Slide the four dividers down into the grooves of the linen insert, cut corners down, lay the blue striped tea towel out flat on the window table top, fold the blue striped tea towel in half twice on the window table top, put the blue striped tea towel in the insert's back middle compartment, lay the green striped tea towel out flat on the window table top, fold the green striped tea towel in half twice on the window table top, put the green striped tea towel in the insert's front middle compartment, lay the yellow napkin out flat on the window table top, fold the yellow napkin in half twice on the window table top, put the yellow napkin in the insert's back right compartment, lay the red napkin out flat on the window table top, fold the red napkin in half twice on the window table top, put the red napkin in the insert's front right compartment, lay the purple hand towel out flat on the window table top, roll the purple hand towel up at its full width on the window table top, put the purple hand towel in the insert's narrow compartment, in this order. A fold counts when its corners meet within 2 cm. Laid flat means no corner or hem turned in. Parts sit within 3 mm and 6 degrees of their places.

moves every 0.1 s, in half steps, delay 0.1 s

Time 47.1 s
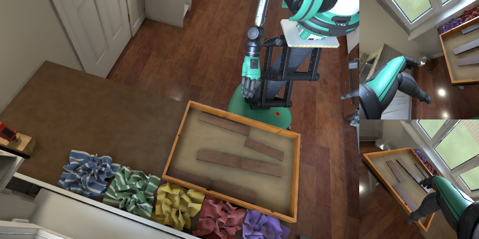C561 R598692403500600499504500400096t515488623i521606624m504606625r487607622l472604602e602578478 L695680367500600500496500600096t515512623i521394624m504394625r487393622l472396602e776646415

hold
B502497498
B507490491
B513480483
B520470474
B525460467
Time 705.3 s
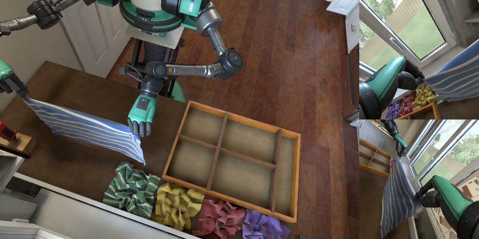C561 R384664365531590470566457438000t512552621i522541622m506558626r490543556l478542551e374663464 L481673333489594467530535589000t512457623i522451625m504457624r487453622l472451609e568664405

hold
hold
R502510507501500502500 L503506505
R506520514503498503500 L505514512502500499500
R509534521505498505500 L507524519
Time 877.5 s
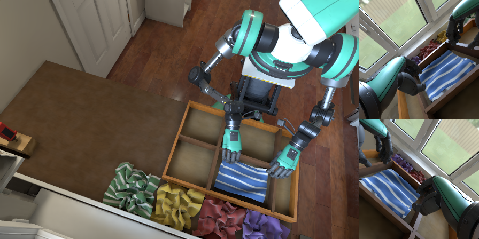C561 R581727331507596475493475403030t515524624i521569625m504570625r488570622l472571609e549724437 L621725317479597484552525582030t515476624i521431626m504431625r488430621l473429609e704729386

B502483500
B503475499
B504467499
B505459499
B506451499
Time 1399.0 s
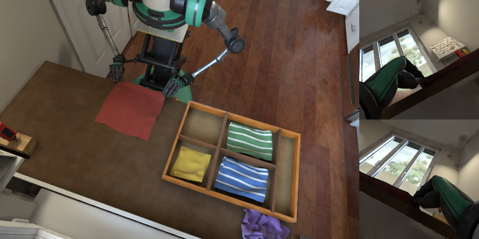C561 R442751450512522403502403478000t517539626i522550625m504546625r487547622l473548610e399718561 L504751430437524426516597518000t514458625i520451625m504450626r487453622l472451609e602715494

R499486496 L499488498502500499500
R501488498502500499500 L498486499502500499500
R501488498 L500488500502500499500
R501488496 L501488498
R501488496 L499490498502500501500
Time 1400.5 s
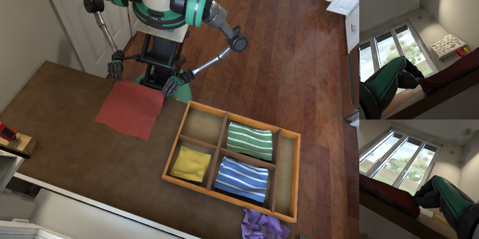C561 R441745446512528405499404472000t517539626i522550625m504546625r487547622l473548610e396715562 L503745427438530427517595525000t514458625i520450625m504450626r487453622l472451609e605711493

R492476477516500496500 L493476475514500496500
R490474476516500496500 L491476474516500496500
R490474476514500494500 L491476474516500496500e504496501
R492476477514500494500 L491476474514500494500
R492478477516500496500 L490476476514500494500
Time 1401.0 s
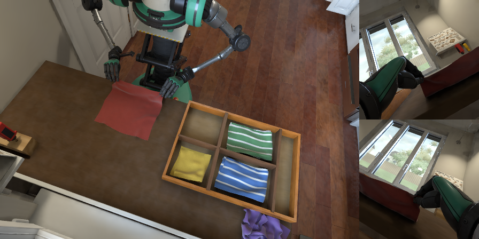C561 R439739441513540409496409459000t517539626i522550625m504546625r487547622l473548610e394712562 L501740421440541432521591536000t514458625i520450625m504450626r487453622l472451609e607709491

R491478474516500496500e512506508 L490476476514500496500
R490480476516500494500 L492478477514498496500
R490482476516500494500t500520493i498490496 L493480475514498496500
R491482479516500496500t500518493 L492482477516500494500
R492482477514500496500t500519493 L493482475516500494500
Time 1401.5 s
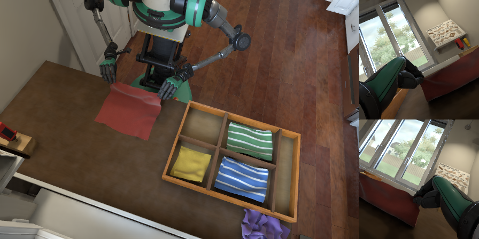C561 R437735434516552416492416446000t517539626i521550625m504546625r487547622l473548610e396714564 L499735415442553438525584548000t514457624i520450625m504450626r487453622l472451609e606709492

R492484477514500496500t500518493e488502482 L492484477516500496500
R494484477514500494500e466486467 L492486477516500496500t504471486
R493486479516500494500e449470461 L490488476514500496500
R491488479516500494500e446464456 L490488476514500494500
R491490479516500496500 L492490477516500494500
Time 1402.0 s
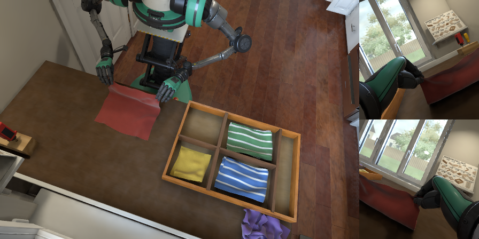C561 R435731429519561423488424436000t516539626i520550625m504546625r487547622l473548610e392713558 L496732409444563446529576559000t514457624i520450625m504450626r487453622l472451609e606707485

R491492479516500496500 L494488477516500494500
R491492479516500494500 L494490477516500494500
R491492479516500494500t501520493m500497498 L491492479516500496500
R491492479516500496500 L491492479516498496500
R491494479516500496500 L492492477516500494500
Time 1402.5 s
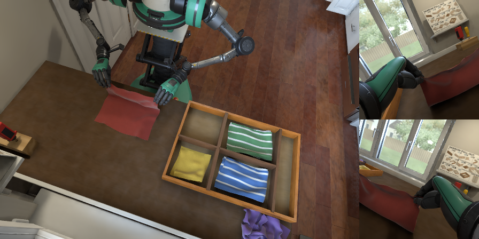C561 R433730424522571433485434426000t516539626i520550625m504546625r487547622l473548610e382705547 L494730403447572455532565569000t514457624i520450625m504450626r487453622l472451609e606702473

R491494479516500494500 L494494477516500494500
R491494479516500494500t500518493 L494494477516500494500
R491494481516500496500t501519493 L493496479514500496500
R495496488 L496496486509500496500
hold
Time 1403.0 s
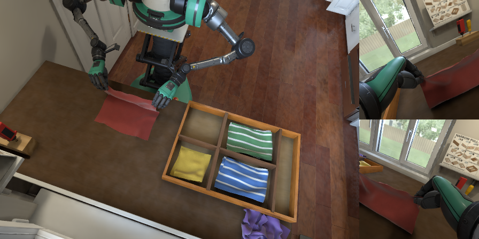C561 R431729418525578443482446418000t516539625i520550625m504546625r487547622l473548610e377699538 L492729398451580466534554577000t514457624i520450626m504450626r487453622l472451609e604699465

Rt500518494
hold
hold
hold
hold
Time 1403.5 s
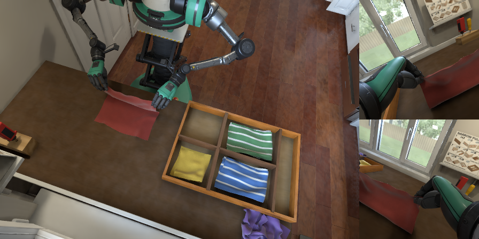C561 R431729418525579444483447417000t516539626i520550625m504546625r487547622l473548610e377699538 L492729397452581467535552578000t514457624i520449626m504450626r487453622l472451609e603698464

hold
Ri500490496
R499498498502500499500 L499500496502500501500
R494498490509500496500 L496498486507500498500
R491498481514500496500 L493498479512500495500
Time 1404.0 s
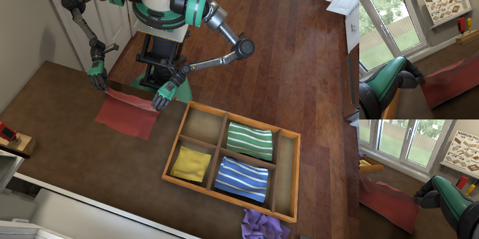C561 R431728418526580445482448416000t516539626i522550625m504546625r487547622l473548610e377699537 L492729397452582468535551579000t514457624i520449626m504450626r487453622l472451609e603698464

R491500479516500496500 L492498477516500494500
R493500479516500494500t500519493 L492500477516500494500
R491502479516500494500t500518493 L491500479516500496500
R492504477516500494500 L491504479516500494500
R492506477516500496500t500518494 L492506477514500494500
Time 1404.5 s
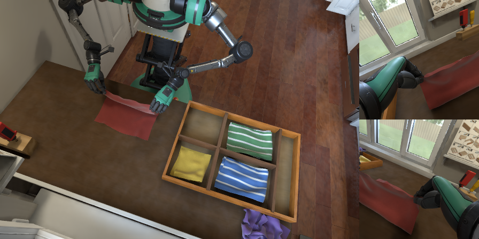C561 R429729412529585457480461410000t516539626i522549625m504546625r487547622l473548610e376697530 L490729391455587480537538585000t514456624i520449626m504450627r487453622l472451609e599697457

R491506479514500496500e498490470 L490506476514500494500
R491508479514500496500 L492506477516500496500
R491508479516500494500t500519493 L492508477516500496500
R493508479516500494500t500518493 L492508477516498496500
R493508479516500496500 L492508477514498494500
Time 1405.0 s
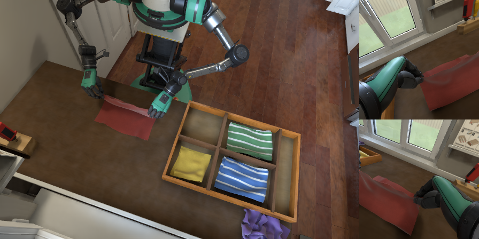C561 R427732407534589469479475405000t516539626i522549625m504546625r487547622l473548610e376695522 L488732385459591492538524589000t514456624i520449626m504450627r487453622l472451609e593697451

R491508479516500496500t500518494 L492508477514500494500
R491510479516500496500 L492508477516500494500
R493510479514500496500 L492510477516500496500e473494478
R493512479514500494500 L494512477514500496500
R491514479516500494500 L494514477514500496500
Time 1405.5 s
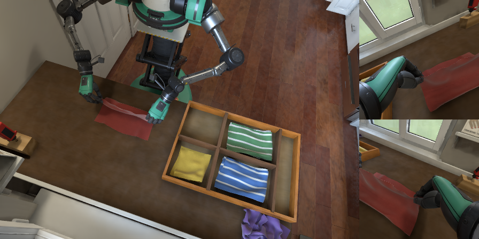C561 R425734402537591481478489403000t516539626i522549625m504546625r487547622l473548610e378695515 L486734380464593505539510592000t515456624i520449626m504450627r487453622l472451609e586697445

R491518481516500496500 L491516479516500494500
R491518479516500496500 L491518479516500494500
R491522479514500496500 L491522479514500494500
R491524479514500496500 L492526477514500496500
R491526479516500496500t500519493 L494530477516500496500
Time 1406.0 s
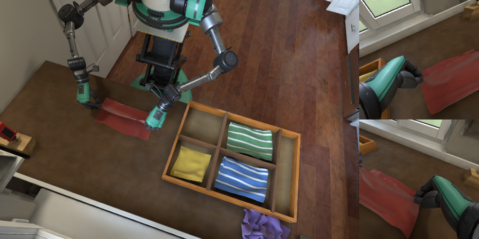C561 R423740397542591494478504402000t516539626i522549625m504546625r487547622l473548610e381696506 L484740375468593518539495592000t515456624i520449626m504450627r487453622l472451609e578698440

R491526479516500496500t500518493 L494528477516498496500
R493526481514500496500t500519493 L493528479514498494500
R494522484511502497500 L495522482512500495500
R494518486509502496500t500518494 L496518486507500496500
R496514491507500498500 L496512491505500497500
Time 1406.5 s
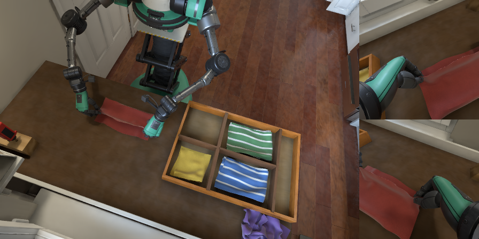C561 R421747392546589506478518404000t516539626i522549625m504546625r487547622l473548610e387698497 L482747369472591531539481590000t515456624i520449626m504450627r487453622l472451609e567698436

R500508494504500499500 L496506493504500499500
hold
R500500500 L500500500
hold
hold
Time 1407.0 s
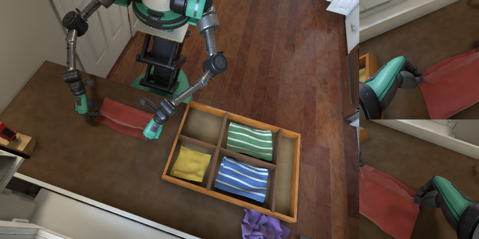C561 R421748392546588508478520404000t516539626i522549625m504546625r487547622l473548610e389698495 L482748369472590533539479590000t515456624i520449626m504450627r487453622l472451609e565698436

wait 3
R500504500 L499502498
R499508498502500501500 L499506496501500498500
R497512495 L498510493
R495512495502500499500 L498514493
R497512497 L498512493502500501500
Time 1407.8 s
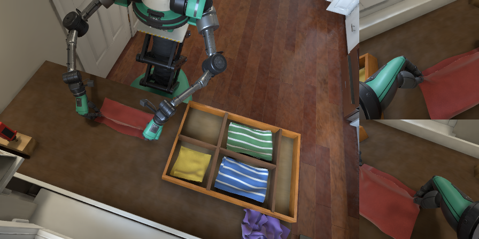C561 R421749391546588509478521405000t516539626i522549625m504546625r487547622l473548610e389698494 L482749368473591533538479590000t515456624i520449626m504450627r487453622l472451609e563699435

R499510498502500501500 L499508496
L501502498
hold
hold
hold
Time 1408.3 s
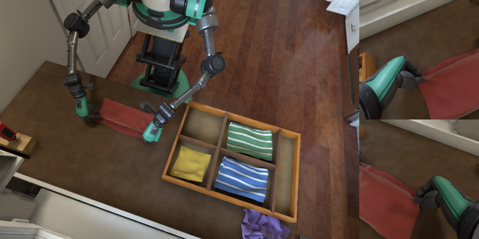C561 R420752391546588510479522405000t516539626i522549625m504546625r487547622l473548610e390699493 L481751367473590533538478590000t515456624i520449626m504450627r487453622l472451609e562699435

Rl500501500 Lt504473486r500499500
Rt500511496i499498499m500503500r500505500l499505500 Lt503483492i500510496m500504496r500495501l499495501
Rt499497498i499509500m500513500r500510500l498513501 Lt501503498i501494500m500492498r500488501l499488501
Rt499488499i499514500m500518500r499518500l499517500 Lt500517501i500486500m500485499r500485500l500483500
Rt499486499i500516500r500513500l500512500 Lt500519501i500484500r500485499
Rt500490500i500512500m500510500r501508500l501506499 Lt500515501i500488499m500490500r500490499l501494499
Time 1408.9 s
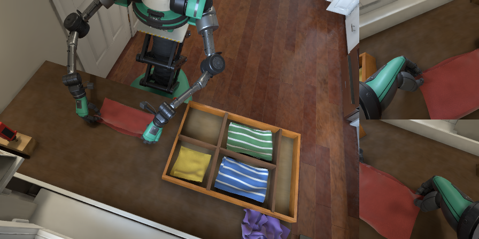C561 R420752391546588510479522405013t515533624i521559625m504561625r487561622l471563610e390699493 L481751367473590534538478590011t515465624i521440626m504439625r487440622l472437610e562699435

Ri500505500r501505500l501505499 Lt500505500i500496500m500496500l501495499
Rm500502500r500503500 Ll500497500
Li500501500
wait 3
R499498498 L500498500
R495492495 L502494494
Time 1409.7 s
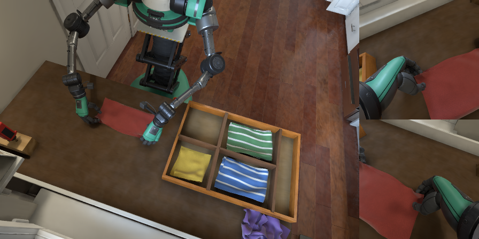C561 R420752391546588510478522405027t515526624i521568626m504567625r487568622l473570609e391699493 L481751367473590533538478590026t515474624i521433625m504433625r487432621l472430609e562699435

R492484491 L501486488500502500500
R488474492496500501500 L506472485498502501500
R485464494493500502500 L511462484496500501500
R484460499491502502500 L517458490491500502500
R486460506491502504500e478484519 L520458495489500503500
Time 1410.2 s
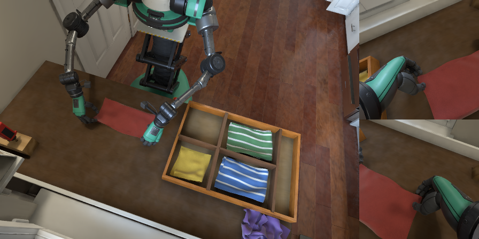C561 R417746389545589507478519404027t515526624i521568626m504567625r487568622l473570609e389696494 L483745363473591532539480590026t515474624i521433625m504433625r487432621l472430609e563697434

R490462514488500505500e473486530 L519462505486500504500
R495462517484498504500 L520462512486500506500
R500468523482500505500 L520464516484500506500e554492515
R502468523484500506500 L520466516484500506500
R503474519486500504500 L517474515486500504500
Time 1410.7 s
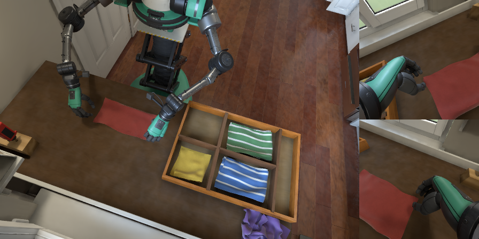C561 R415737391542591496477507403027t515526624i521568626m504567625r487568622l473570609e383694501 L487737365469593521539493592026t515474624i521433625m504433625r487432621l472430609e573696437

R501482511491500502500 L511484512491502504500
R501492504496500501500 L505492504
hold
hold
hold
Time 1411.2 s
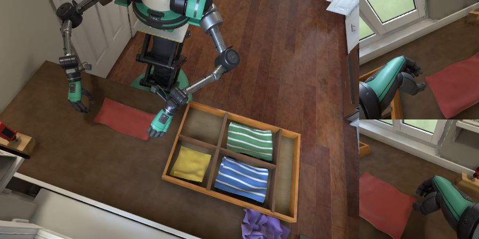C561 R416734394540591490477499403027t515526624i521568626m504567625r487568622l473570609e381694506 L490733366467593514540501592026t515474624i521433625m504433625r487432621l472430609e579695439

R501500502499494502500t500503500i500497500m500498500r500497500l500497500 L499500504501496498500t500497500i500502500m500503500r500502500l500503500
R503502503499488504500t500508500i500494500m500492500r500495500l500492500 L498502508499492496500t500491500i500508500m500508500r500508500l500505500
R505504504498482508500t500510500i500494500m500491500r500495500l500495500 L495506509500488494500t500497500i500501500m500501500r500506500l500505500
R510506503497478510500t500504500i500494500m500495500r500494500l500495500 L493508510500484492500t501488497i500506499m500503499r500506500l500506500
R513508504497474512500t500503500i500495500m500497500r500495500l500496500 L490508514501480490500t500497500i500504500m500505500
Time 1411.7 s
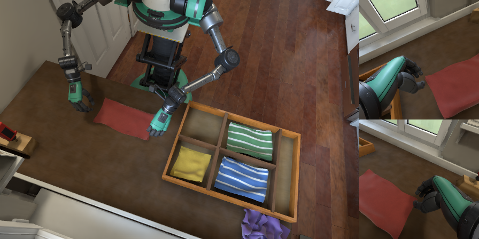C561 R416734394538592492484498401014t515533624i521562626m504561625r487563622l473564609e381694505 L489733367469594512536500593016t515468624i521438625m504438625r487438621l472435609e579695439

R515508504496470513500t500502499i500497499m500499500 L487510515499478487500m500505500r500503500l500504500
R513510506496468513500t501510497i500495498m500497499 L487512515499478487500t500503501i499500500m500499500
R513510504496468513500t500499500i500499500m501500500 L487512515499478487500t501489497i499506498m500502499
R513510504498468514500t500504499i500497499m500499499 L489510516499478487500t500499500i500502500m500502500
R513510506498468514500t501508497i500494498m500498499 L489508516499478487500t500496499i500502500m500502500
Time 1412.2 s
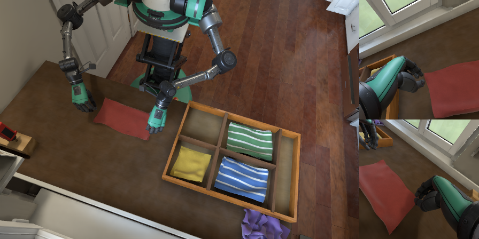C561 R419737396528596498511494401002t516540623i521556625m504557625r487558622l473560609e382694503 L487736371476597507517497598006t516463624i520442625m504440625r487442621l472440609e575696438

R513508506496468513500t501512496i500493498m500497499 L489510516499478487500t501490496i500505498m500503498
R513510504496468513500t501508497i500496499 L487512515499478487500t499503501i500499500m500501500
R513510504496468513500t499493502i500503501m500502501 L487510515499478487500t499506502m500500501
R515510506496468513500t499492503i500504501 L487510515499476487500
R515510506496468515500e504494487 L489510516500476485500
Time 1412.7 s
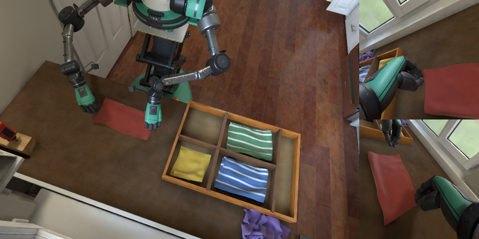C561 R422740397516599501540495408000t516543622i521554624m504555624r487558622l473560609e384695499 L484739374486599503497497600002t515461623i521444625m504443625r487442621l472440609e567698436

R514510508496468515500m500501501 L487510515499478487500e461500491
R514514508496468513500 L487514515499480487500
R514520508499470512500 L488518513499480487500
R512532508499478510500 L489534516501484490500
R510540507498486508500 L492544514500488494500
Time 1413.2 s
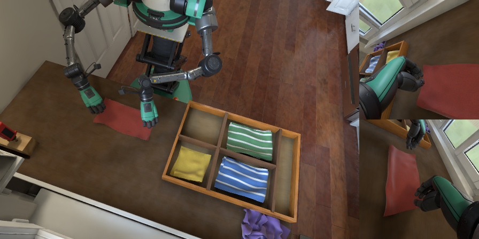C561 R425744399503600501564499424007t515536624i521557625m504558625r487558622l473560609e386694496 L482743378497600501477499597005t515463624i521443625m504443625r487442621l472440609e557699435

R509544507 L496546513
R509540507 L499538510
R505528505500500500500 L500528506
R503520503 L498518506
R502510501 L499508504
